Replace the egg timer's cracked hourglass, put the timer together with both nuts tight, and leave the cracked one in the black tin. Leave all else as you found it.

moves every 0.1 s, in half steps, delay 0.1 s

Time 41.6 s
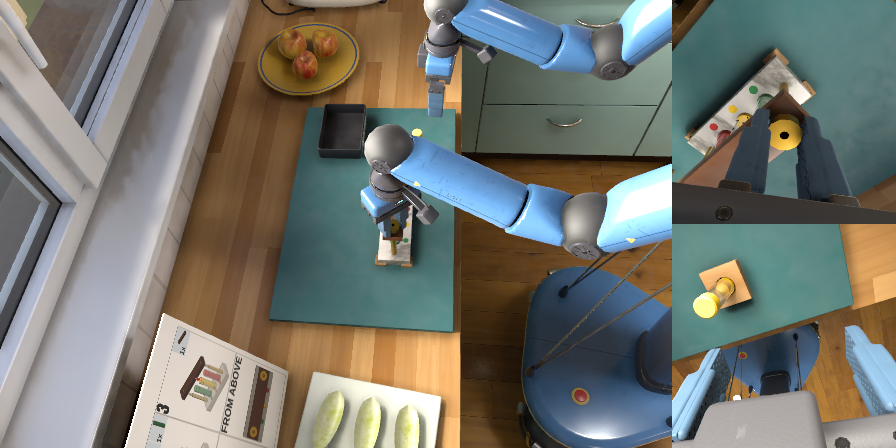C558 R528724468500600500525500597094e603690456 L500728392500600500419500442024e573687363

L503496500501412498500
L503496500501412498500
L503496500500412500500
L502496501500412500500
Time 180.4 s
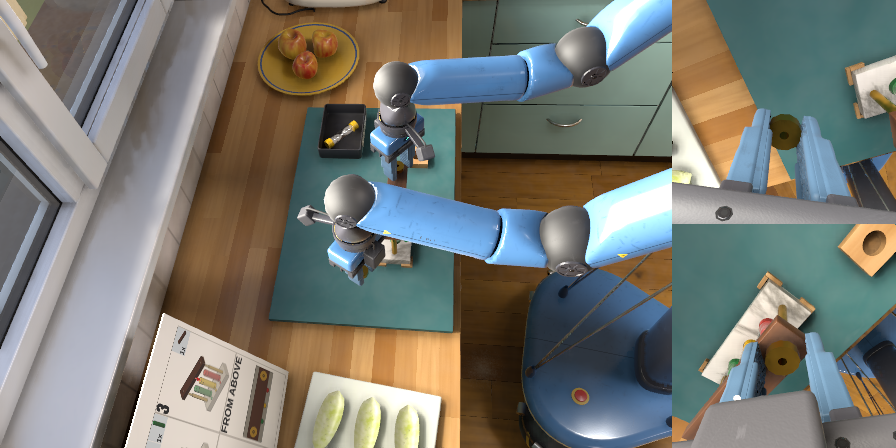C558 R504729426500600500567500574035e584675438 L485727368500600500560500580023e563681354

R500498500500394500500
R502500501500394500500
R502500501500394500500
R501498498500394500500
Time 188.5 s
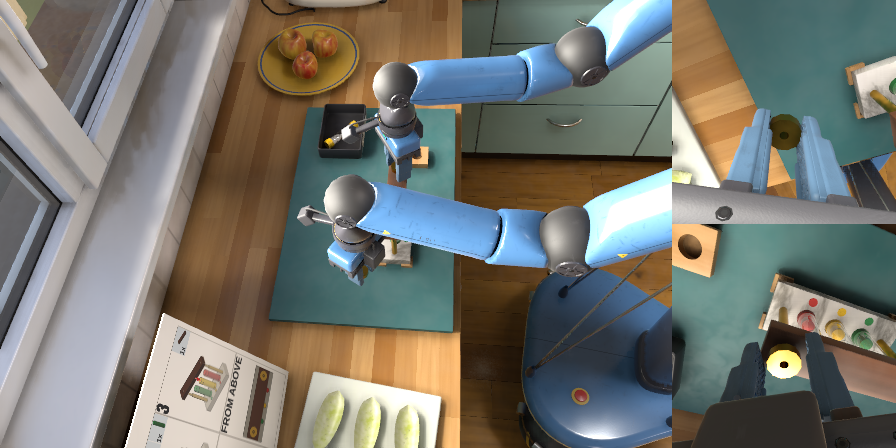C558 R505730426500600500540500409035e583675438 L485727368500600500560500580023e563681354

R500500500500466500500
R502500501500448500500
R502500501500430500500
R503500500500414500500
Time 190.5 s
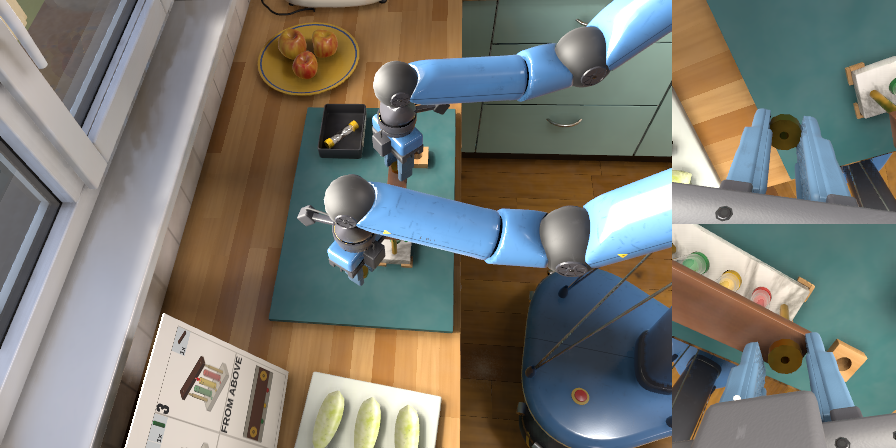C558 R505729426500600500436500577035e583675438 L485727368500600500560500580023e563681354

R502498501500394500500
R503500500500394500500
R501500498502394501500
R501500498502392501500
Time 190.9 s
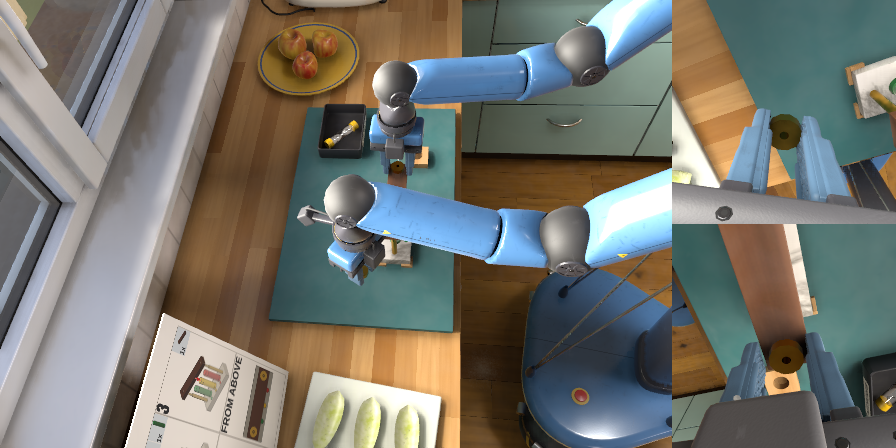C558 R505729426500600500400500506035e583675438 L485727368500600500560500580023e563681354

R500500500500392500500
R500500500500394500500
R500498500500396500500
R500498500500408500500
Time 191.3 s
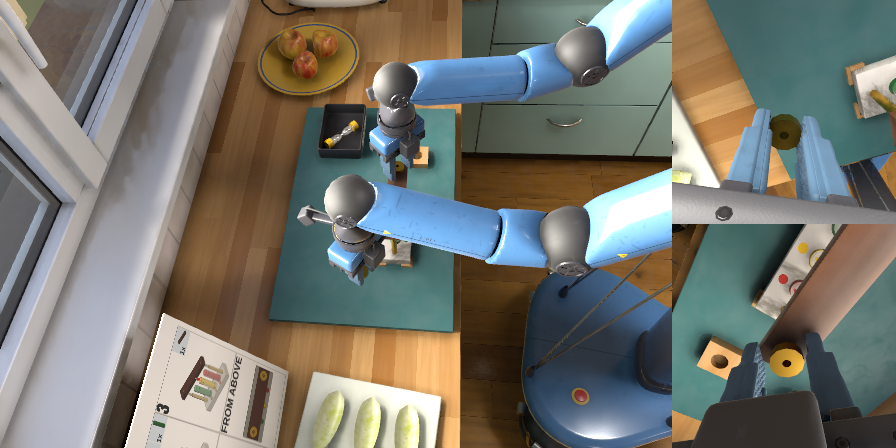C558 R505730426500600500427500431035e583675438 L485727368500600500560500580023e563681354

R500498500500422500500
R502500501500440500500
R502500501500458500500
R500500500500478500500
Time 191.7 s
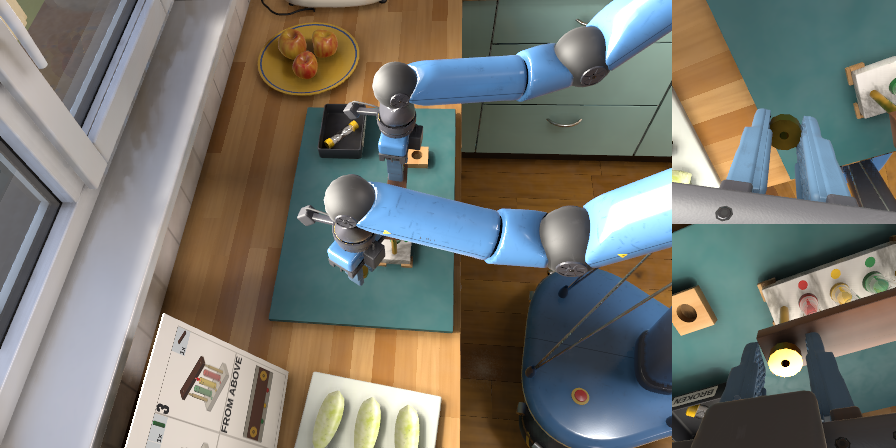C558 R505729426500600500479500402035e583675438 L485727368500600500560500580023e563681354

hold
hold
hold
R503498500500500500465
hold
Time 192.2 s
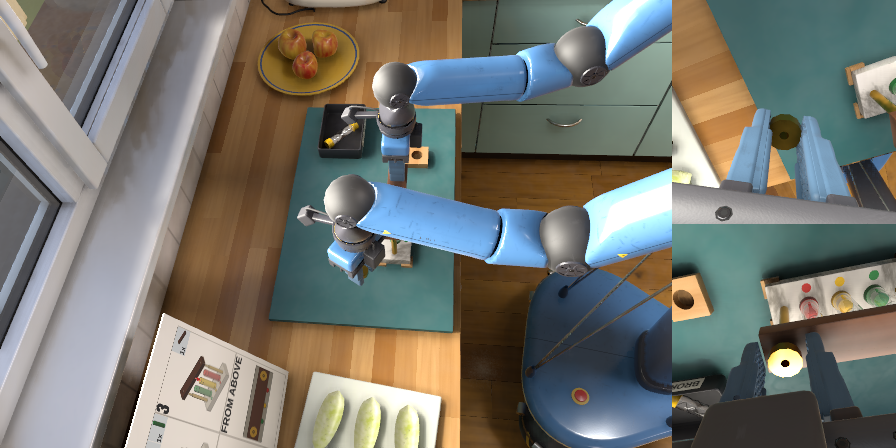C558 R504730426500600500489500401035e583675438 L485727368500600500560500580023e563681354

hold
R500500500
hold
hold
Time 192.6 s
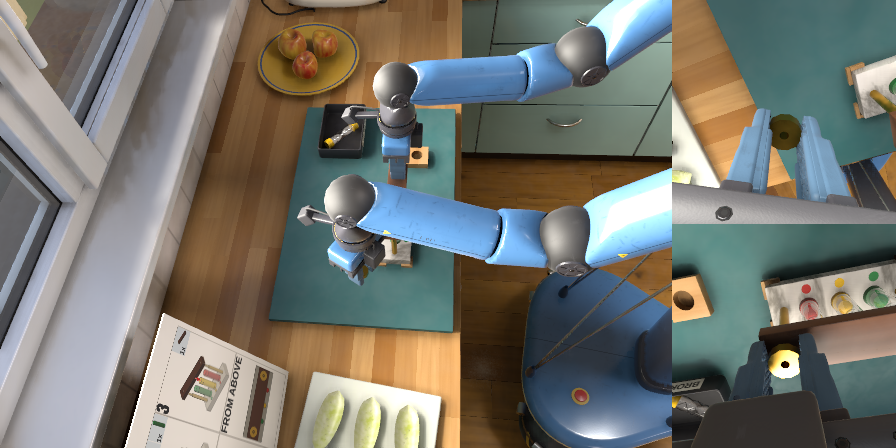C558 R505730426500600500489500401025e583675438 L486727368500600500560500580023e563681354

hold
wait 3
R500500500500514500500
R500500500500528500500
R500500500500544500500
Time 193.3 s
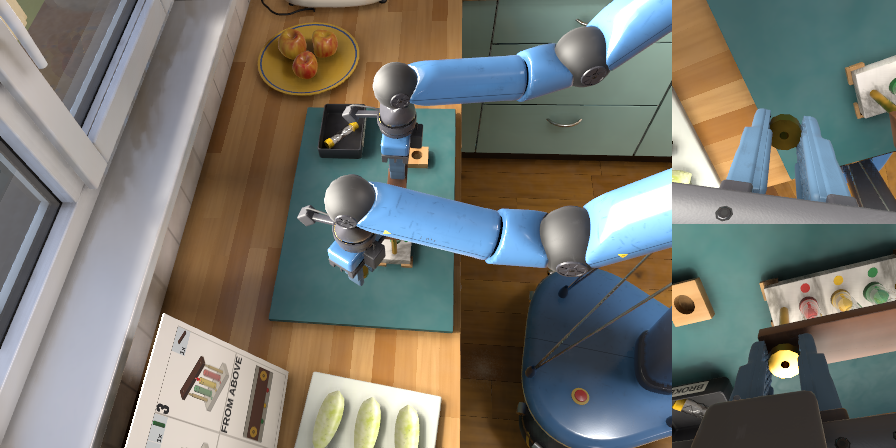C558 R505730426500600500482500402025e583675438 L486727368500600500560500580023e563681354

R500500500500558500500
R500500500500572500500
R500500500500582500500
R500500503500586500500
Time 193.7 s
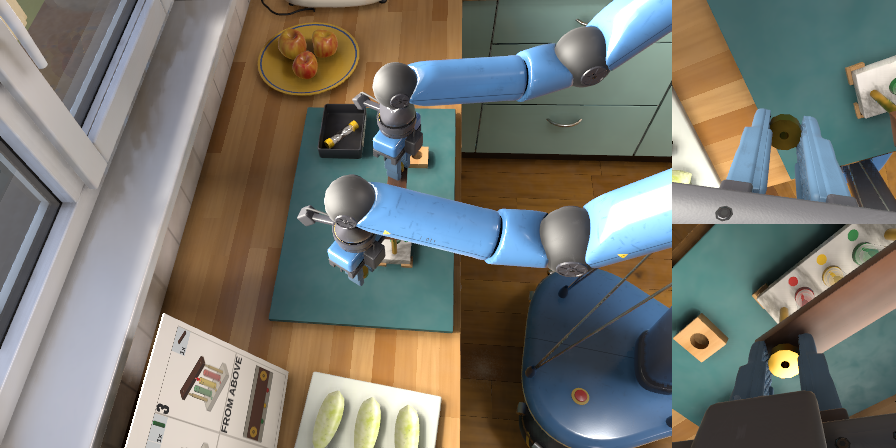C558 R505730425500600500439500421025e583675438 L485727367500600500560500580023e563681354

R500500503500588500500
R500500503500588500500
R500500503500588500500
R502500504500588500500
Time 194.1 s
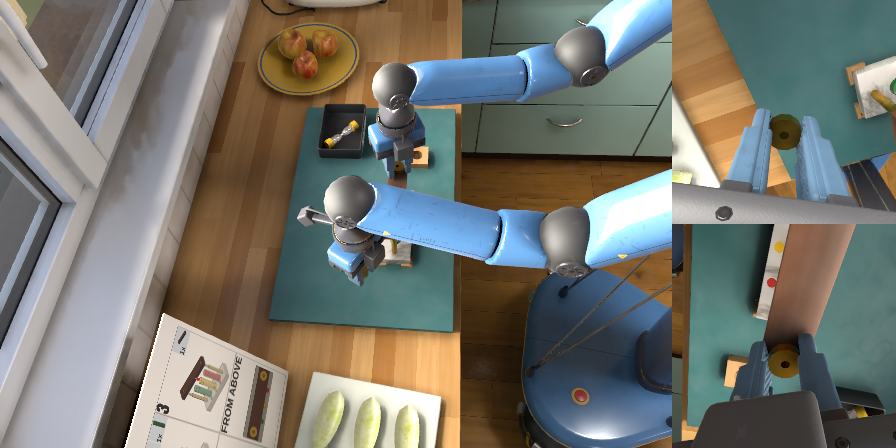C558 R504730425500600500405500468025e583675438 L485727367500600500560500580023e563681354

R503500502500588500500
R505500504500588500500
R505500504500588500500
R505500504501588498500
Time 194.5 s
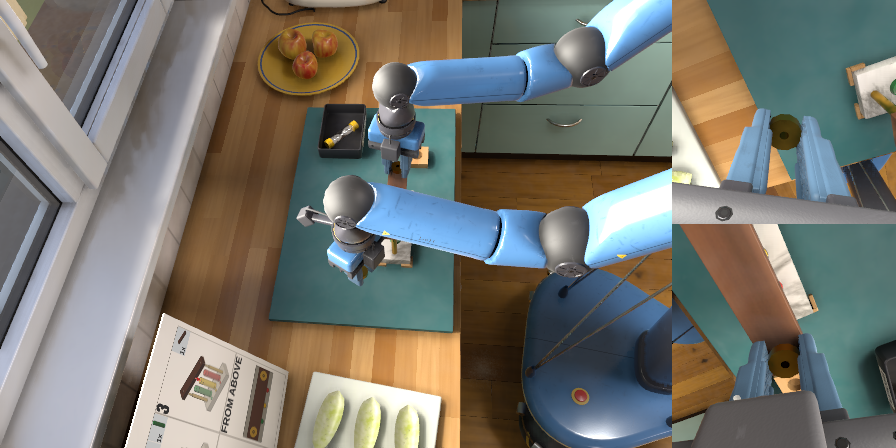C558 R504730425500600500409500542025e583675438 L485727367500600500560500580023e563681354

R505500504501588498500
R506500502501588498500
R506500502501588498500
R506500502498588499500
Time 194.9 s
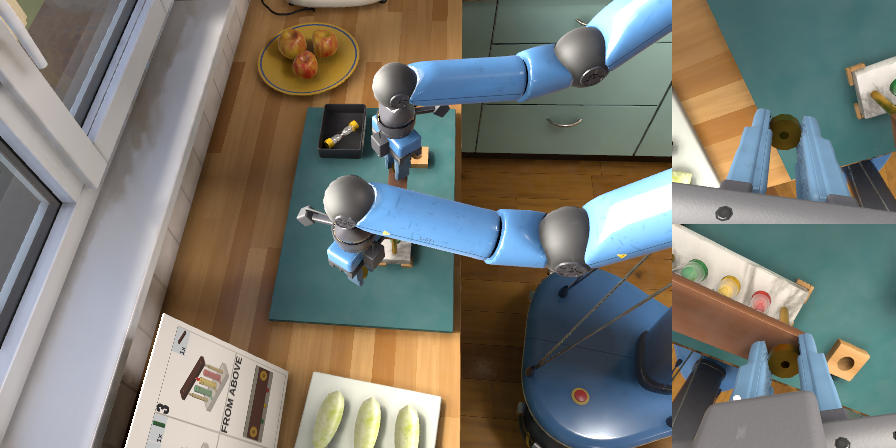C558 R504730425500600500455500590025e583675438 L485727368500600500560500580023e563681354

R504500501498588499500
R504500501500588497500
R504500501501588498500
R504500501500588500500
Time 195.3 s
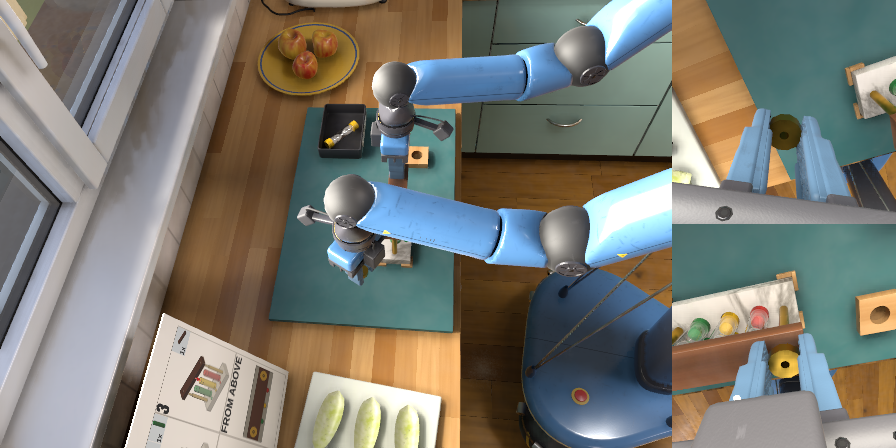C558 R504730426500600500521500598025e583675438 L485727368500600500560500580023e563681354

R504500501500588500500
R503500500500588500500
R504500498501586498500
R504500498501588498500
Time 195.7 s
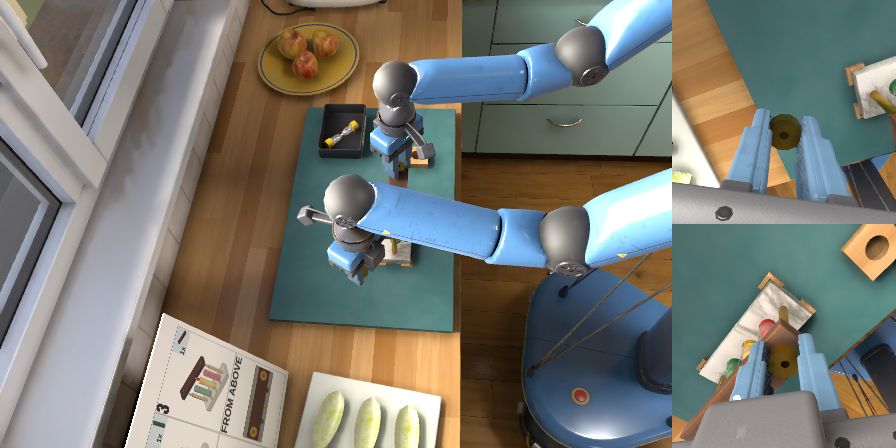C558 R504730426500600499578501563025e584675438 L485727368500600500560500580023e563681354

R502500497501588498500
R501500498500588500500
R503500500500588500500
R503500500500588500500
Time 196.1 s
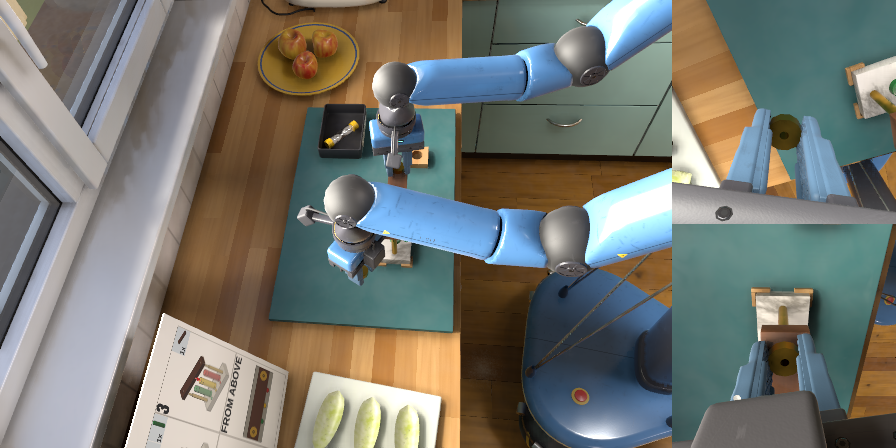C558 R504730426500600500600500501023e583675438 L485727368500600500560500580023e563681354

R503500500500588500500
R503502500500588500500
R503502500501586498500
R503502500501576498500
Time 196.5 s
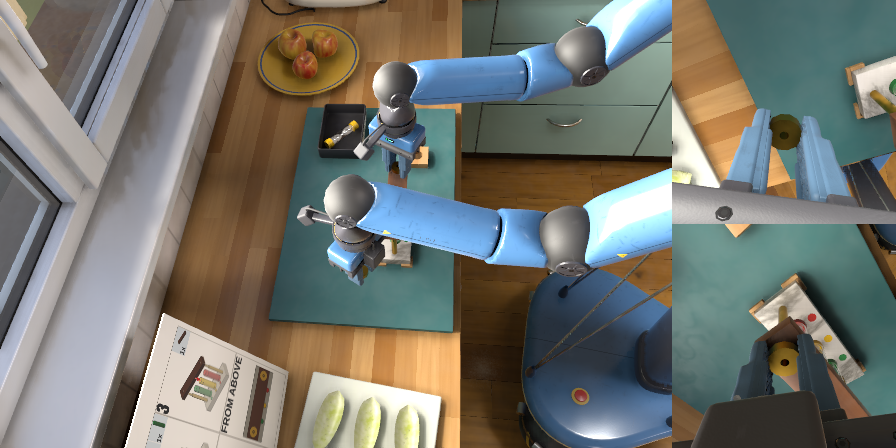C558 R504730426500600499579500438023e583675438 L485727368500600500560500580023e563681354

R503502500500564500500
R503502500500548500500
R503502500500534500500
R503502500500518500500
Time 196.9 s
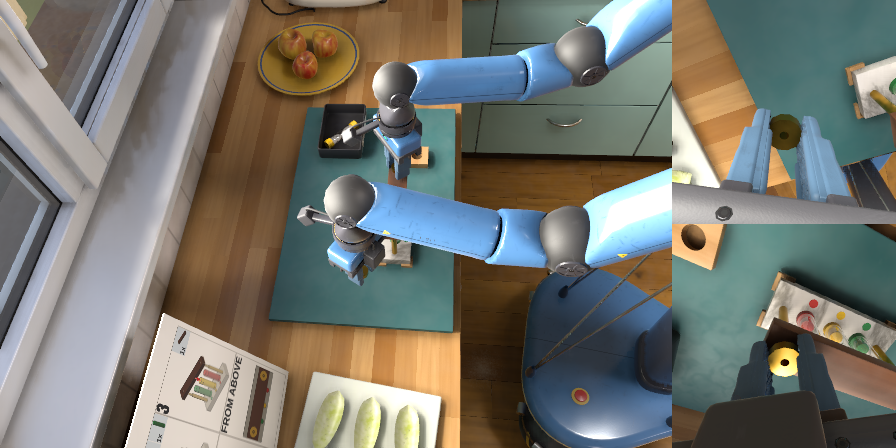C558 R504730426500600500545500411023e583675438 L485727368500600500560500580023e563681354

R502502501501506498500
hold
hold
R503502500502498501515
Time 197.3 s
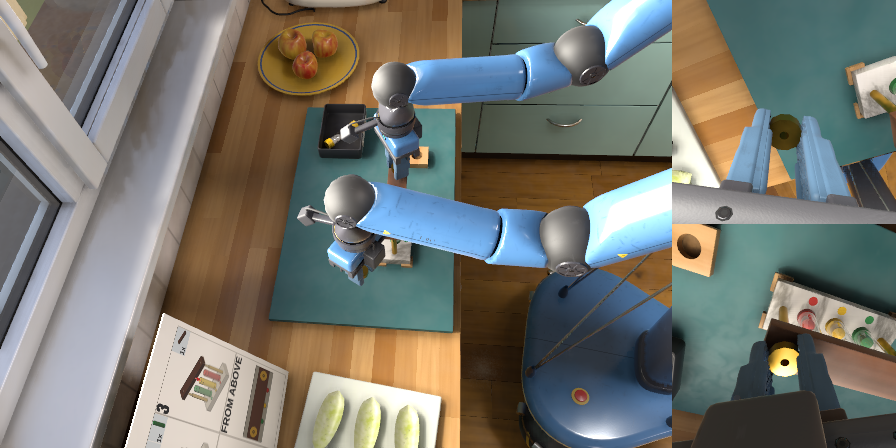C558 R504730426500600500540500408023e583674438 L485727368500600500560500580023e563681354

R503502500502498501512
hold
R503502500500500500500
hold
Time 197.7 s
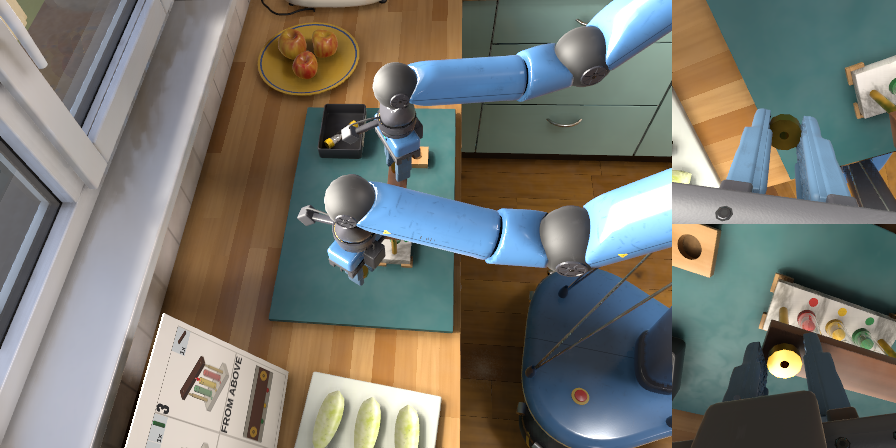C558 R505730426500600500540500408035e583675438 L486727368500600500560500580023e563681354

R500500500
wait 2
R500500500500484500500
R500500500500466500500
R500500500500446500500
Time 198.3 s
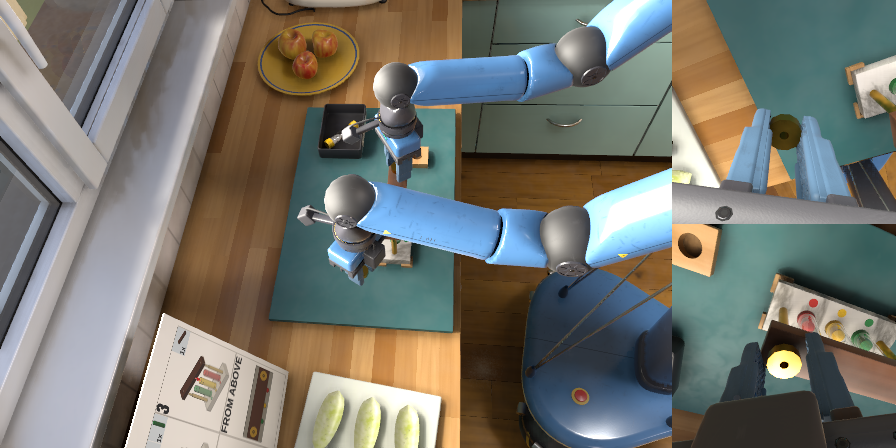C558 R505730426500600500544500410035e583675438 L486727368500600500560500580023e563681354

R500500500500430500500
R500500500500414500500
R502500501500400500500
R502500501500394500500
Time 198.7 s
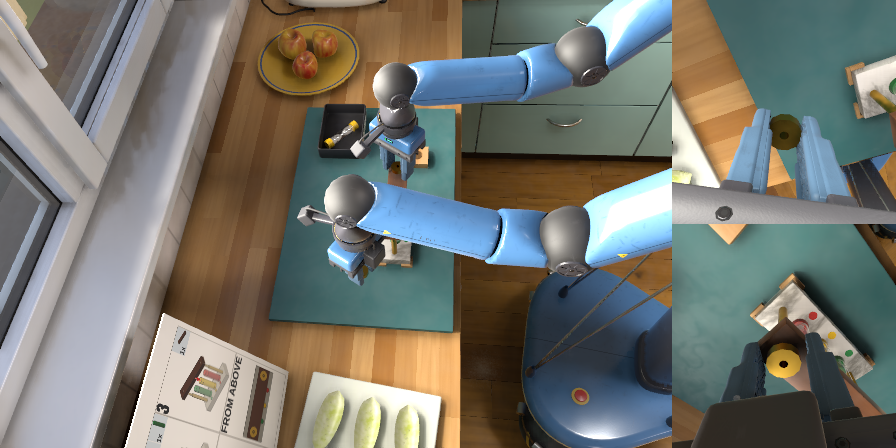C558 R504730426500600500583500444035e583675438 L485727368500600500560500580023e563681354

R500500500500392500500
R500500500500394500500
R501500498500394500500
R501498498500392500500
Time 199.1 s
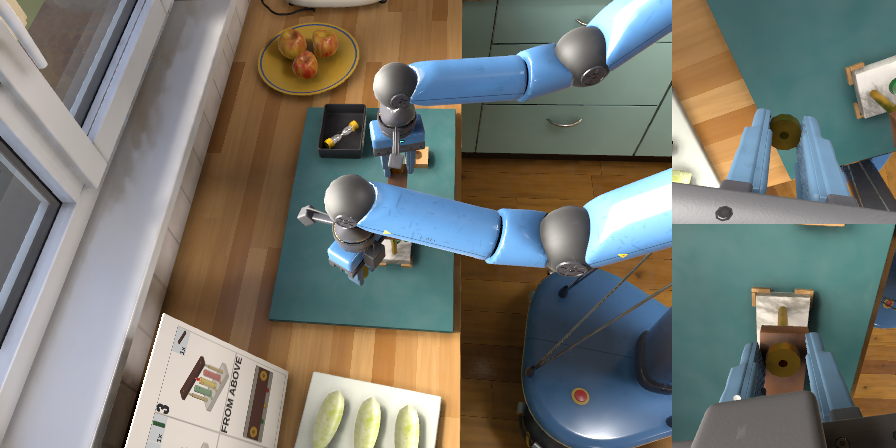C558 R504730426500600500598500522035e583675438 L486727368500600500560500580023e563681354

R501498498500392500500
R500498500500394500500
R500498500500394500500
R500498500500394500500
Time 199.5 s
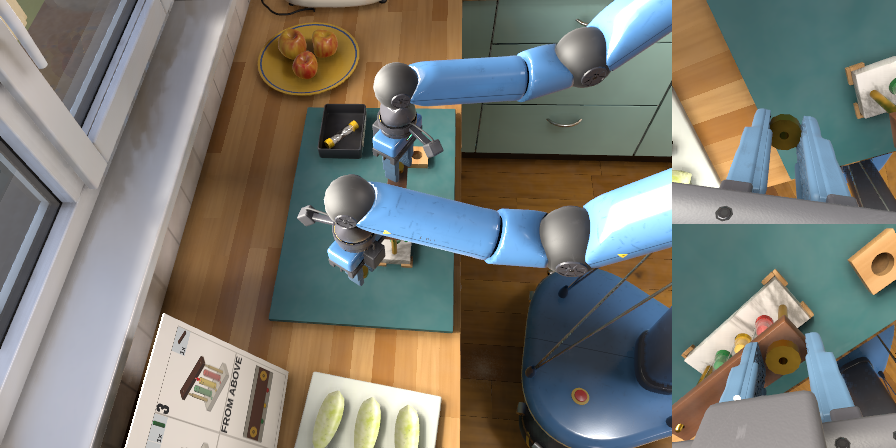C558 R505730425500600500551500586035e584675438 L485727368500600500560500580023e563681354

R500500500500394500500
R500500500500392500500
R502498501500394500500
R502498501500394500500
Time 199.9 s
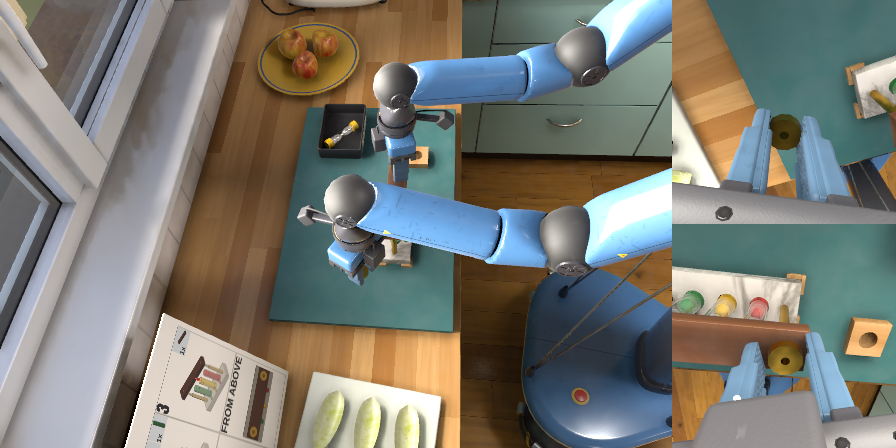C558 R504730425500600500472500596035e583675438 L485727368500600500560500580023e563681354

R500500500500394500500
R500500500500394500500
R501500498500394500500
R501500498500392500500
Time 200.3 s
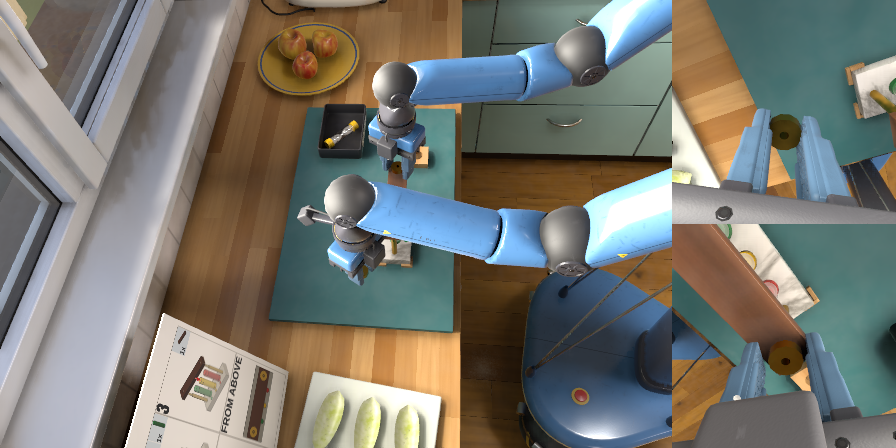C558 R504730426500600500411501545035e583675438 L485727368500600500560500580023e563681354

R501498498502392501500
R500498500502394501500
R500500500500394500500
R500500500500394500500
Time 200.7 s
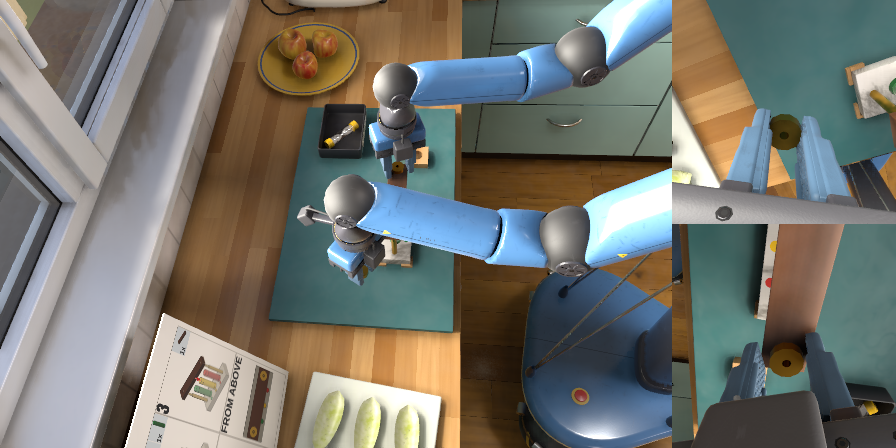C558 R505730425500600500406500466035e583675438 L485727368500600500560500580023e563681354

R502500501500396500500
R502500501500408500500
R500500500500422500500
R500498500500440500500
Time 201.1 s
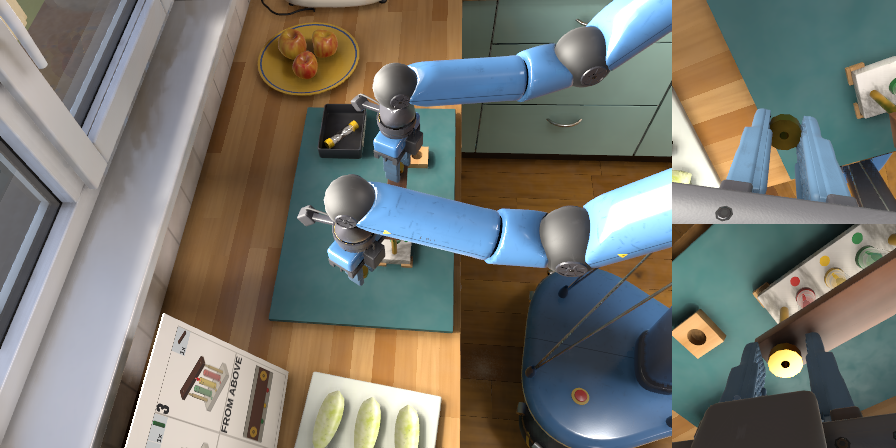C558 R505730426500600500456500410035e583675438 L485727368500600500560500580023e563681354

R501498498500458500500
R501500498500478500500
hold
hold
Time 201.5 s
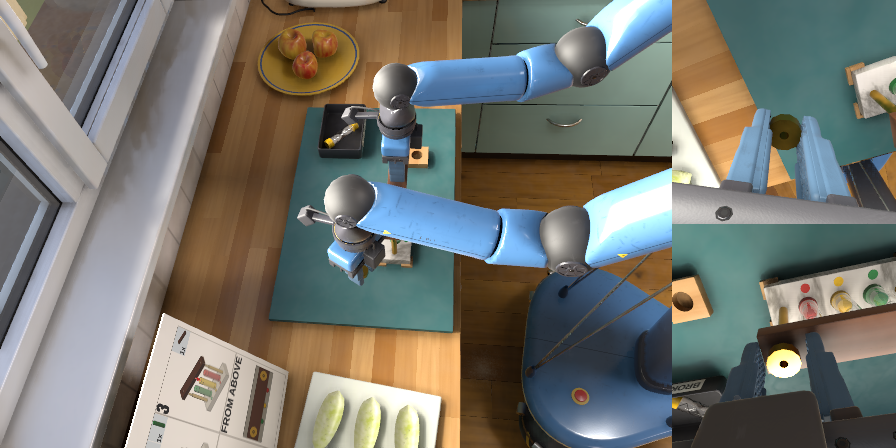C558 R504730425500600501488501401035e583675438 L485727368500600500560500580023e563681354

R502498501500500500465
hold
hold
R500500500
hold
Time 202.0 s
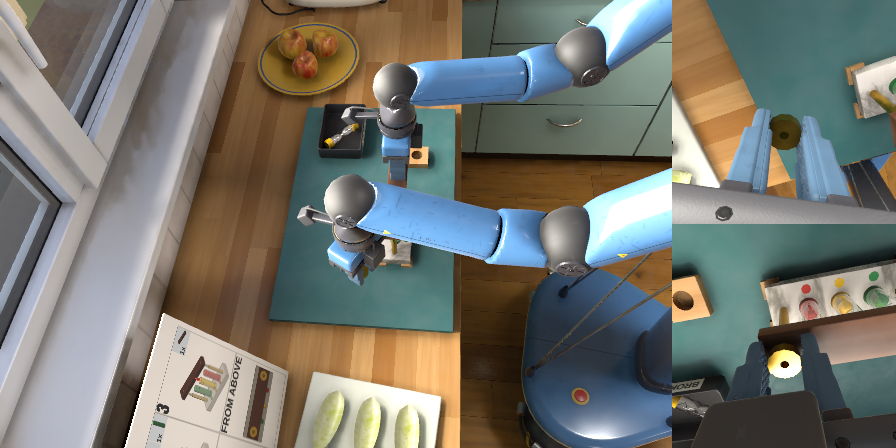C558 R505730426500600501489501401026e583675438 L485727368500600500560500580023e563681354

hold
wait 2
R500500500500514500500
R500500500500528500500
R500500500500544500500
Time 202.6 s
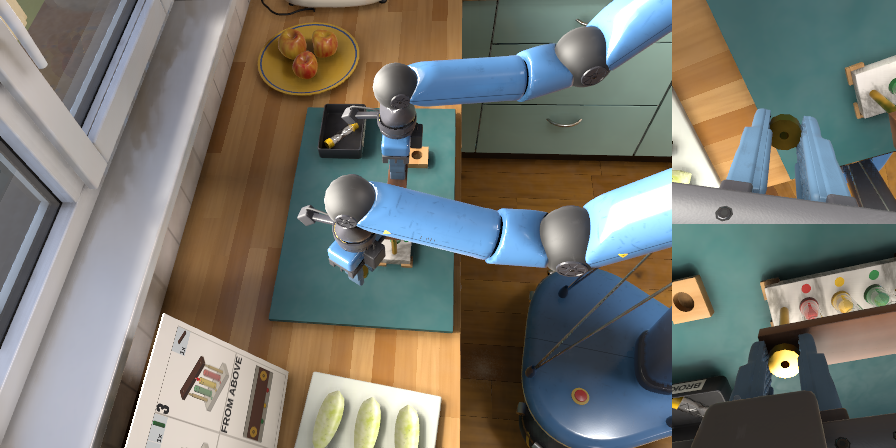C558 R505730426500600501485501401025e583675438 L486727368500600500560500580023e563681354

R500500500500558500500
R500500500500572500500
R500500500500582500500
R500500500500586500500
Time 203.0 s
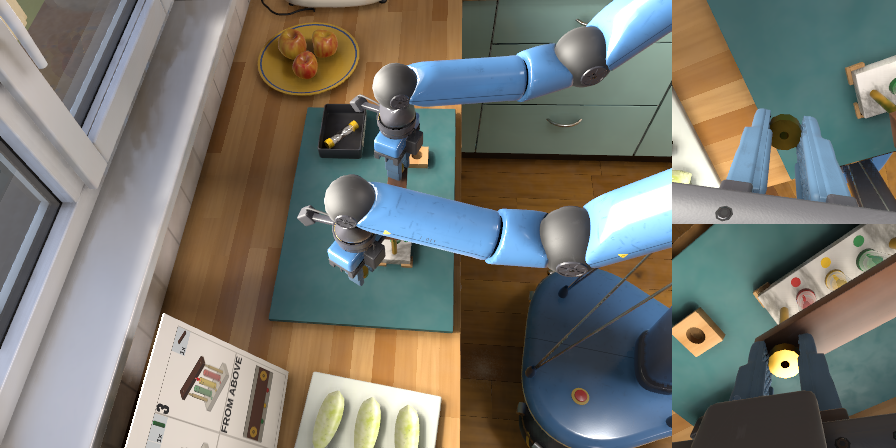C558 R505730425500600500445501416025e583675438 L486727367500600500560500580023e563681354

R502500501500588500500
R502500501500588500500
R503500502500588500500
R503500502500588500500
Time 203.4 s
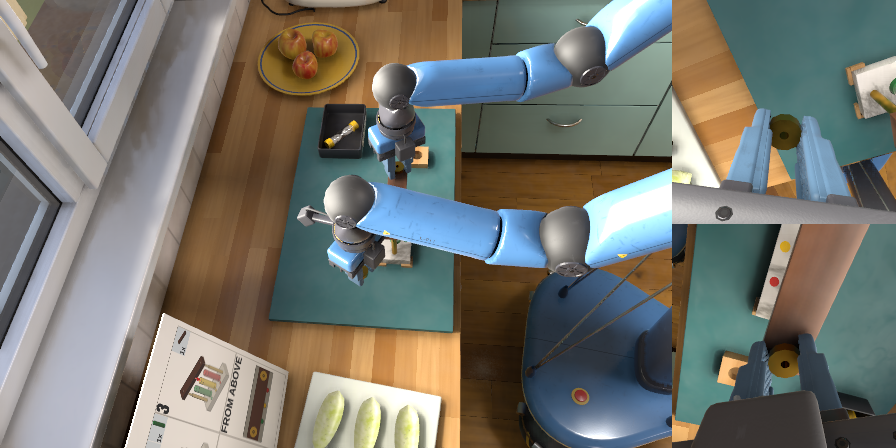C558 R504730425501600500405501469025e583675438 L485727367500600500560500580023e563681354

R503500502500588500500
R503500502500588500500
R503500502500588500500
R503500502500588500500
